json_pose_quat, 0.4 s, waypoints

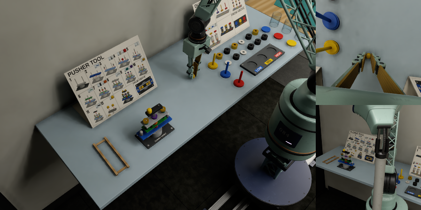R 243 -565 27, 0 0 -100, 100 0 0, 21. Base. Camera 1187 209 1197, -42 -48 -77, -75 66 0
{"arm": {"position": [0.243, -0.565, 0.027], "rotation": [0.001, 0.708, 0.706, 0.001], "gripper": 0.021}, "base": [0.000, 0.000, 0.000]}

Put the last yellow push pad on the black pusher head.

{"arm": {"gripper": 0.000}}
